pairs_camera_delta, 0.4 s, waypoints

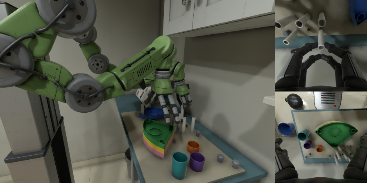R 94 89 562, 0 96 29, -26 -28 92, 126, tips 18 -101 127, 18 102 129, -18 102 129, -18 -102 129. L 305 89 869, 31 89 34, -19 -29 94, 11, tips 19 14 146, 18 -14 146, -18 -5 143, -18 5 143. Base. Camera 478, 0 -96 -29

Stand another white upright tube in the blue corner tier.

R: thumb thumb_x=+0 thumb_y=-1 thumb_z=+0 index index_x=+0 index_y=-1 index_z=+0 middle middle_x=+0 middle_y=-1 middle_z=+0 ring ring_x=+0 ring_y=+1 ring_z=+0 | L: position x=-45 y=-57 z=+56 rotation rx=-0.2 ry=-8.5 rz=-2.6 grip=-11 thumb thumb_x=-1 thumb_y=-21 thumb_z=-11 index index_x=+0 index_y=+29 index_z=-16 middle middle_x=+0 middle_y=+20 middle_z=-12 ring ring_x=+0 ring_y=-20 ring_z=-12 | base forward=+0 left=+0 turn_left=+0.0
